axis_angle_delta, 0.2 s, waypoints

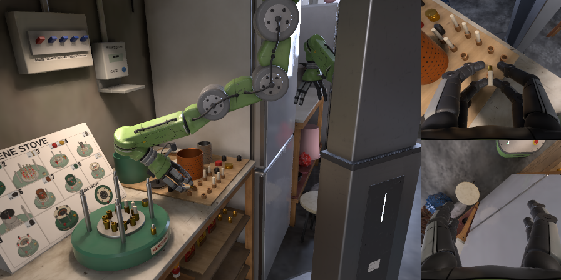R 465 -295 226, 0 0 -100, 0 100 0, 126, tips 18 -74 147, 18 74 147, -18 74 147, -18 -74 147. L 251 433 55, -16 -69 -71, -97 23 0, 20, tips 18 18 147, 18 -18 146, -18 -12 146, -18 10 147. Base. Camera -660 726 542, 87 -37 -33, -41 -91 -4

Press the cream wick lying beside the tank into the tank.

right position: 0.0 0.0 0.0
left position: 0.2 0.3 0.8; rotation: -0.20 -0.70 -0.69 5.8; gripper: 2.0; thumb: 0.0 0.0 0.0; index: 0.0 0.0 0.0; middle: 0.0 0.3 -0.1; ring: 0.0 -0.5 -0.2
base: 0.0 0.0 0.0
